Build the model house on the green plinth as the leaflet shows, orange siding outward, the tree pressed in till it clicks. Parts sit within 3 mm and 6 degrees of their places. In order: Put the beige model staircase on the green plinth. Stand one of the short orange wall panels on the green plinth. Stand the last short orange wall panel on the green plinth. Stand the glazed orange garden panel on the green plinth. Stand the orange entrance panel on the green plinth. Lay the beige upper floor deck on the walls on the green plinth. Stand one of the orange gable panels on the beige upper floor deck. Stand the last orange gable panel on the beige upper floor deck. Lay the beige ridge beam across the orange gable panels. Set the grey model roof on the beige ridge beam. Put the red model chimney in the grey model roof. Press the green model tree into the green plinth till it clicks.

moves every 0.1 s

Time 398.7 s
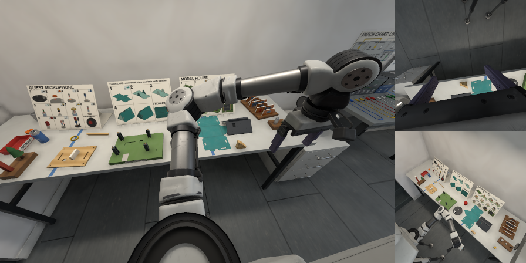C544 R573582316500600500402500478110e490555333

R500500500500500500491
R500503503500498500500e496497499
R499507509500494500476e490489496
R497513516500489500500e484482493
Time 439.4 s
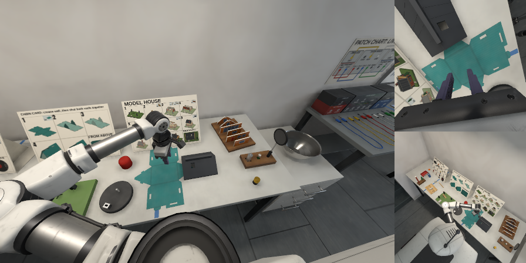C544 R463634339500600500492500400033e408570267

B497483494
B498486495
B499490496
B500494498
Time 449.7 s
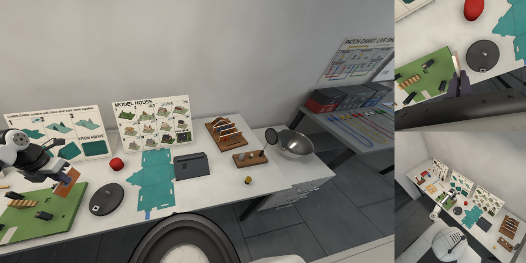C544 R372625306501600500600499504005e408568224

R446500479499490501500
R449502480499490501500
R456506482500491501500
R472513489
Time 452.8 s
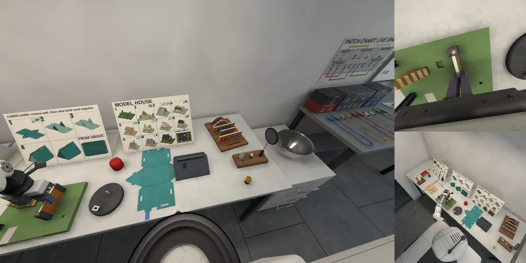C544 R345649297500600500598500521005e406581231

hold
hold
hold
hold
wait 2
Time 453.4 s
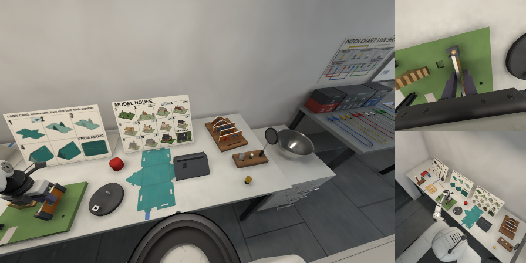C544 R345649297500600500598500521017e406581231

R500488500
R502476501500500500509
R508464504500498500500
R516462509500495500500
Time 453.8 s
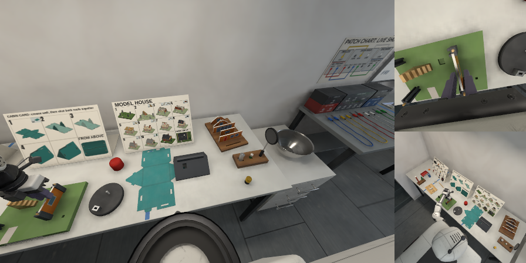C544 R347639298500600500597500523025e407577230

R531473516500491500500
R545488523500489499500
R552498527500488499500
R552500528500487499500
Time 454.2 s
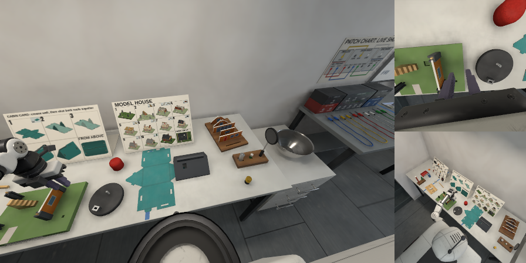C544 R365633307500600500593500537026e407572228

R552500527500487499500
R553500527500488499500
R553500527501488500500
R553500528501487500500
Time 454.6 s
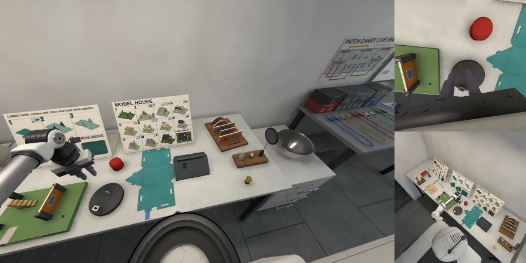C544 R386633318500600500585500553026e407571230

R552499528500487499500e497500518
R552499527500487499500e497500521
R552500527500488499500e497501524
R552500527500488500500
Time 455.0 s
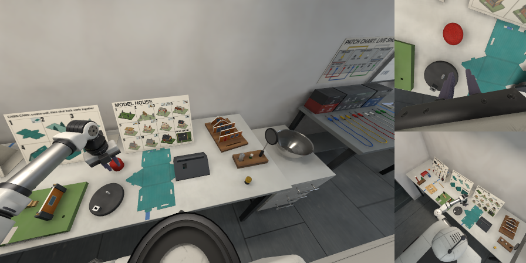C544 R407634329500600500574500567026e406571238

R552500528500487499500
R552500527500487499500
R552499527500487499500
R552499527500488500500
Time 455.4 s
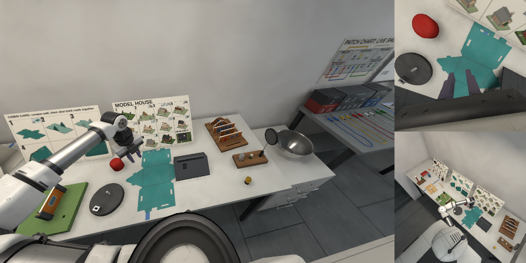C544 R428634341500600500561500580026e406570251

R552500527500488500500
R552500527500488500500
R552499527500487500500
R552499528500487500500
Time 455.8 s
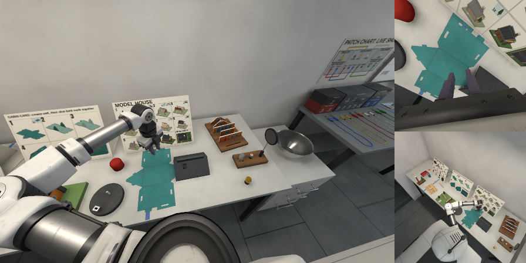C544 R449633352500600500546500589026e409568269

R552500528500487500500
R552500528501488499500
R551499527501488499500e522503546
R551499527500487500500
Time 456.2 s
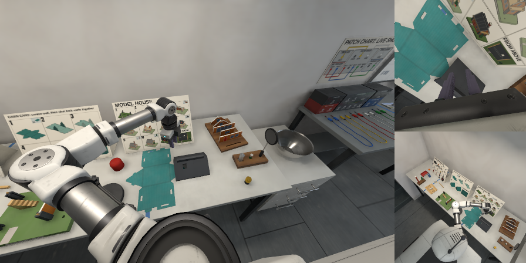C544 R470633363500600500530500595026e416567288

R552499527500487500500
R552499527500488500500
R552499527500488500500
R552500528501488500500
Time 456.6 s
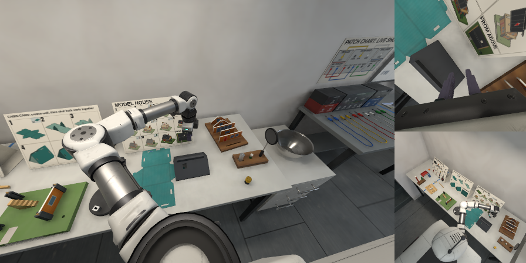C544 R491633374500600499512501599026e429567306

R552500528501487500500
R551500527501487500500
R551499527500488500500
R552499528500488499500
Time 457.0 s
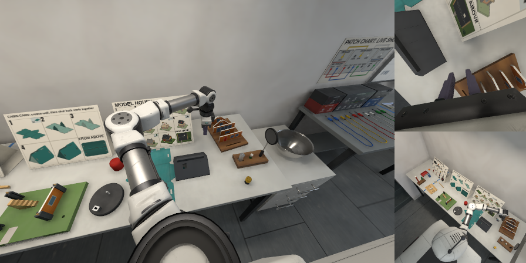C544 R512632385500600499495501600026e446567321

R553499528501488499500
R552500527501487500500
R552499527501487500500
R551500527500488500500
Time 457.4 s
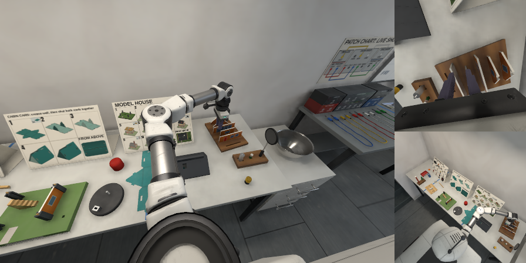C544 R534632397500600500477500597026e467568331

R548501526500489500500
R542504523501489500500
R527510516
R512517507
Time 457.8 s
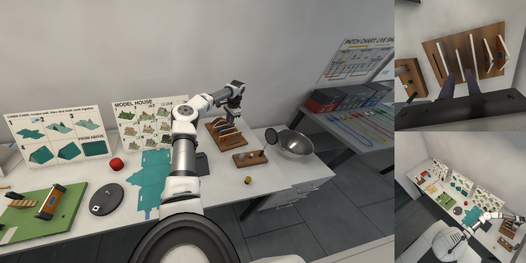C544 R548635404500600500465500594026e488571336

R501514502
R499506501
hold
R500500500
hold
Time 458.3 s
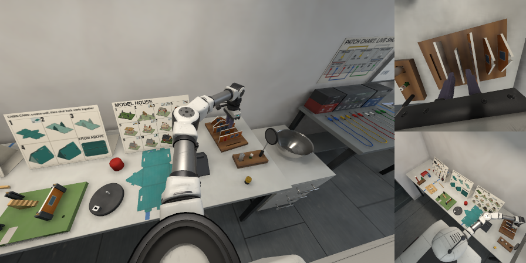C544 R548638404500600500466500594026e489573336

R500506500
R500515499
R500523499499499500495
R500526499
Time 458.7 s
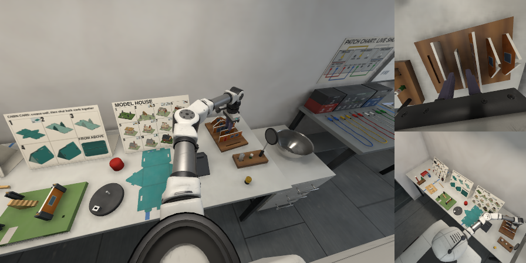C544 R548644404500600499465501594026e489576336

R500525500500500500494
R500523500500501500504
R500516500
R501508500
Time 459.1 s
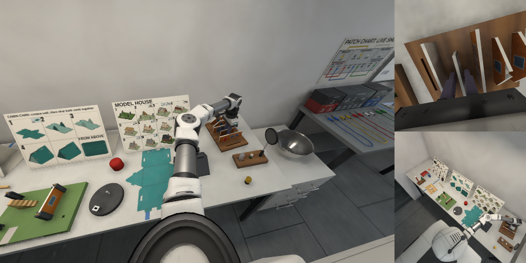C544 R548652404500600499465501594020e490580336

hold
hold
R499500500500500500480
hold
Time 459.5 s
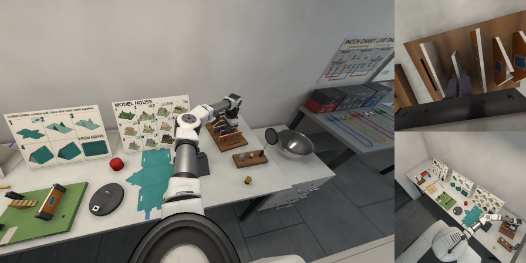C544 R548652404500600499465501594006e490581336

R500500500
hold
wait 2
R500490500
R500480500
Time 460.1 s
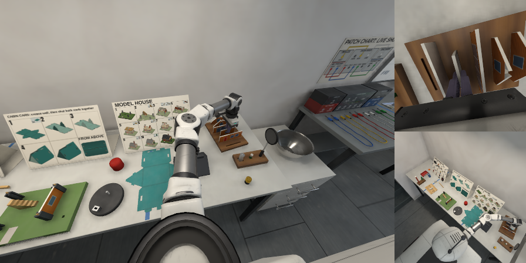C544 R548651404500600499465500594005e490580336

R500468500
R500464499
R500466500
R500474500
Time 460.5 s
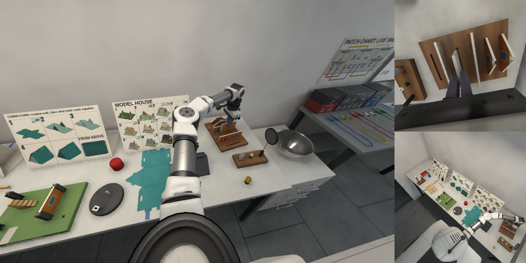C544 R548637404500600500465501594005e489573336

R500485500
hold
hold
hold
hold
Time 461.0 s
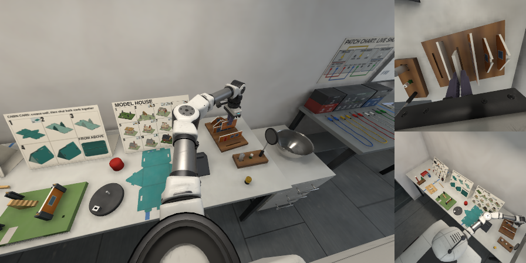C544 R548634404500600499465501594005e489571336

R500490500
R500481501
R500475501
R500479500
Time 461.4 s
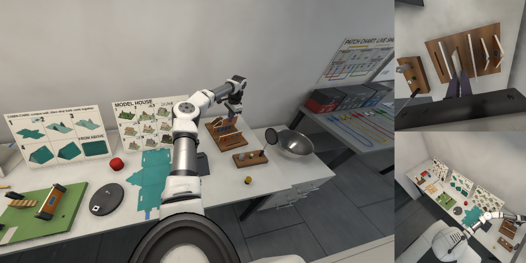C544 R548627404500600499465501594005e490568336

R500487500
R500495500
hold
hold
hold
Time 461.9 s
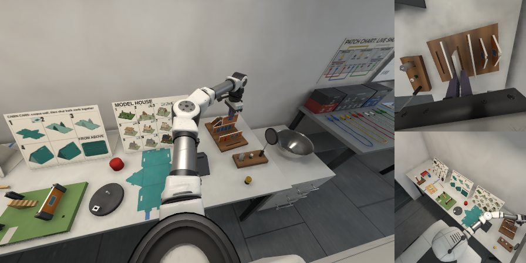C544 R548625404500600499465501594005e490567335

B501502500
B504509500
B509519500
B513528501
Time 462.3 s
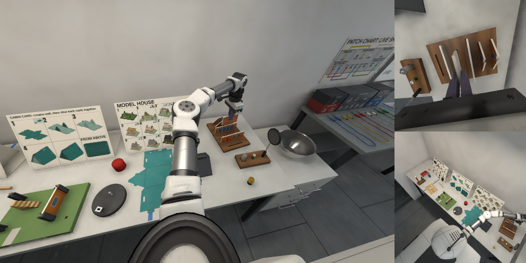C544 R548625404500600499466501594005e491567335

B516534501
B517537501
B517536500
B515533500
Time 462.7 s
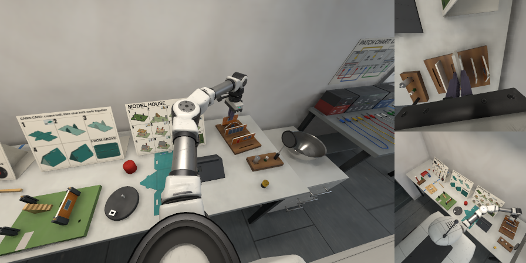C544 R548625404500600499465501594005e492567335

B512526500
B508518501
hold
hold
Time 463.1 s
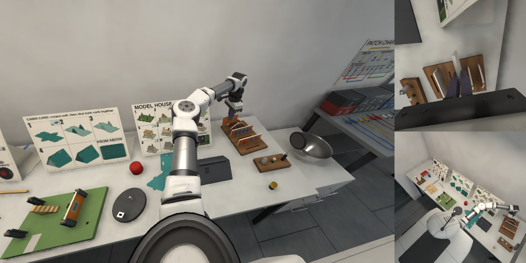C544 R548625404500600499465501594005e490567335

hold
hold
hold
hold
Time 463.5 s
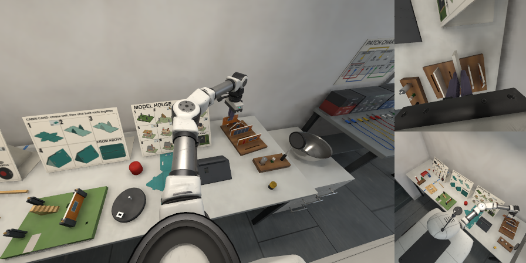C544 R548625404500600499465501594005e490567335

hold
hold
R489500494500502500500
R477500487500505500500
R463499480500508500500
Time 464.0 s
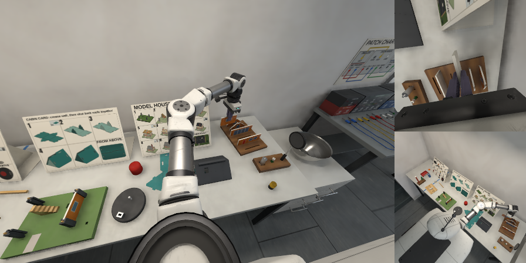C544 R544625402500600500468500595005e483566335

R456499475499510500500
R450500472499511500500
R448500470499512500500
R447500470499512500500
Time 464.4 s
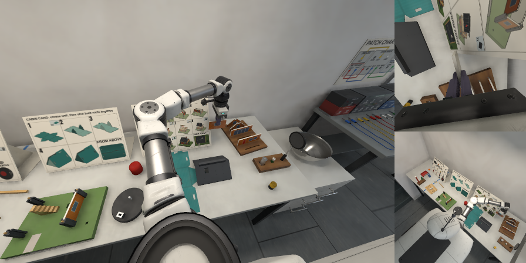C544 R525625391500600500483500599005e461563328

R447500470499512500500
R447500470499512500500
R447500470500512500500
R447499471500512500500e455501463
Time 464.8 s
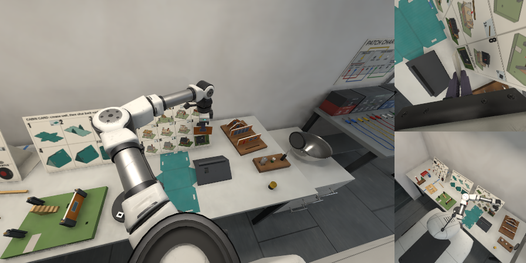C544 R504625379500600500500500600005e440562315

R447500471499512500500
R447500471499512500500
R447500470499512500500
R447500470500512500500
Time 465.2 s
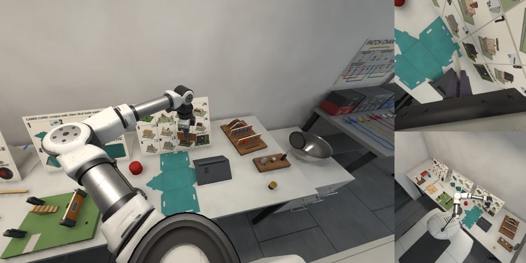C544 R482624367500600500517500599005e424562298

R447500470500512500500
R447500471499512500500
R448499471499512501500e478505454
R448500471500512501500
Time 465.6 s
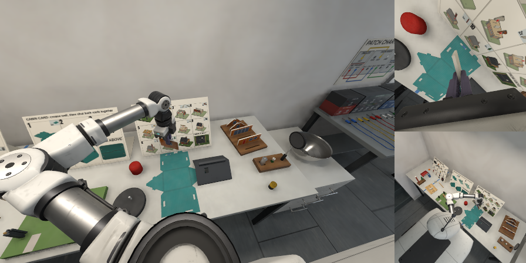C544 R461624355500600499533500594005e413563279

R448500471500512500500
R447500471500512500500
R447499471500512500500
R447500471500512501500
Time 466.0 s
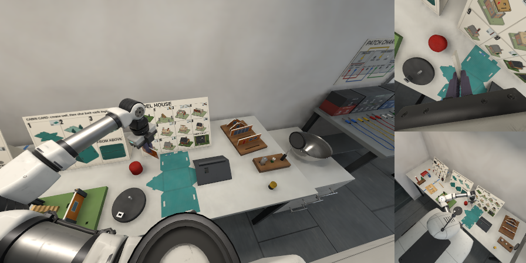C544 R440624343500600500549500587005e407565259

R447500471499512501500
R447500470499512500500
R448500470500512500500
R447499471500512500500
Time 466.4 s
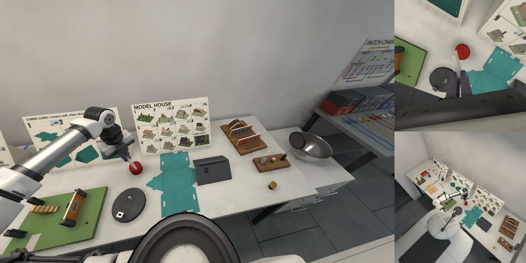C544 R418624331500600500563500578005e406566241

R447499471500512501500e502508469
R447500471500512501500e503507471
R448501471500512500500e504504473
R448500471500512500500e504503478
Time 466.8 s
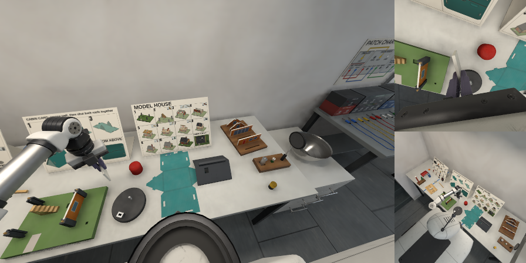C544 R397624319500600500575500566005e407569229

R447499471500512501500
R447500471500512501500
R447500471499512500500
R447500471499512500500
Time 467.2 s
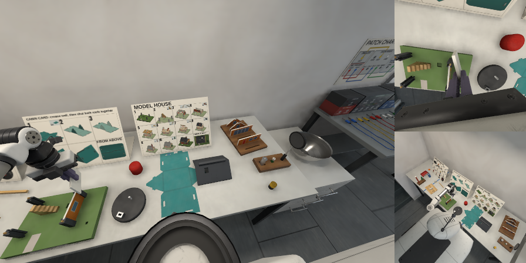C544 R376624307500600500585500553005e408570223

R447500471500512501500
R447500470500512501500
R447499470500512501500
R447499471500512501500
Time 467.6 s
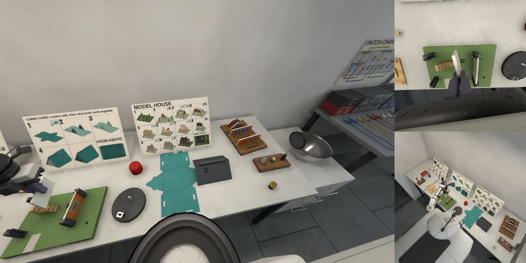C544 R354624295500600500593500538005e409570223

R448500472500512501500
R451502474500511501500
R456505476500510501500
R472512485499507501500
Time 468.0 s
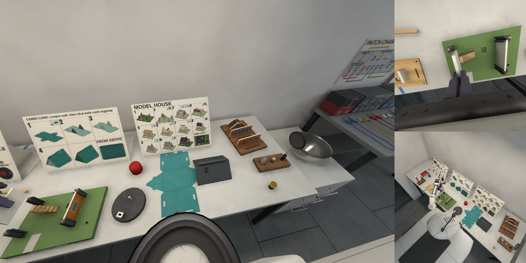C544 R335625284500600500597500523005e407571230

R488518494
R498515501
hold
hold
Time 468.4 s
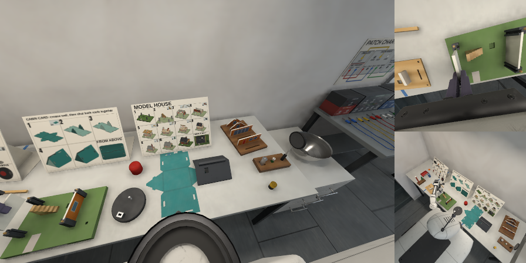C544 R332630282500600499598501520005e406574231

hold
R500505501
R500510501501500499500
R500512501
